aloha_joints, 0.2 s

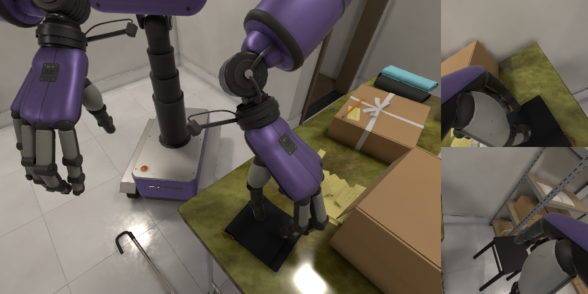R joints 101 15 -99 103 -123 82 -86, 751 34 915, 0 0 -100, 100 0 0, 168, tips 26 -19 216, 37 182 218, 7 183 219, -22 184 213, -49 181 180. L joints -61 140 42 102 64 -69 126, 829 483 823, 6 -4 -100, -57 -82 0, 47, tips 37 -58 219, 37 -128 220, 8 -135 214, -17 -71 117, -37 -68 105. Torso joints 400. Camera 1140 380 1355, -71 -5 -71, -9 100 1
[-1.064, 2.435, 0.726, 1.789, 1.112, -1.197, 2.192, 0.28, 0.037, -0.058, 0.219, 0.037, -0.128, 0.220, 0.008, -0.135, 0.214, -0.017, -0.071, 0.117, -0.037, -0.068, 0.105, 1.764, 0.257, -1.732, 1.804, -2.154, 1.425, -1.509, 1.00, 0.026, -0.019, 0.216, 0.037, 0.182, 0.218, 0.007, 0.183, 0.219, -0.022, 0.184, 0.213, -0.049, 0.181, 0.180, 0.400]

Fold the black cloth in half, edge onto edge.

[-1.064, 2.435, 0.726, 1.789, 1.113, -1.197, 2.192, 0.30, 0.036, -0.058, 0.218, 0.037, -0.128, 0.220, 0.008, -0.141, 0.217, -0.017, -0.071, 0.117, -0.037, -0.068, 0.104, 1.764, 0.258, -1.732, 1.804, -2.154, 1.424, -1.509, 1.00, 0.026, -0.018, 0.216, 0.037, 0.182, 0.218, 0.007, 0.183, 0.219, -0.022, 0.184, 0.213, -0.049, 0.181, 0.180, 0.400]
